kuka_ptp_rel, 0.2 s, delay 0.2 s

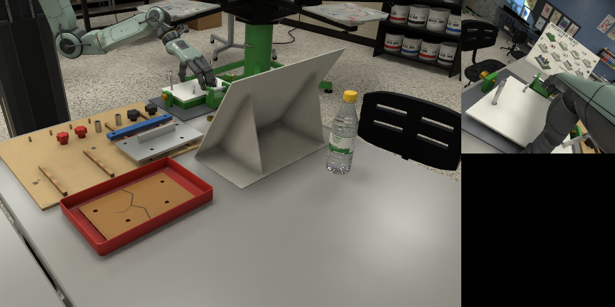R joints -31 8 105 -28 -75 42, 609 216 962, 18 4 -98, 96 -21 17, 115, tips 20 -29 138, 28 142 138, 5 142 140, -16 143 135. Torso joints 750. Base. Camera 1517 -847 1502, -50 70 -51, 81 59 1

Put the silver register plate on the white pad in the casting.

PTP_REL {A1 0.01, A2 1.32, A3 2.70, A4 0.35, A5 -3.57, A6 -1.90}
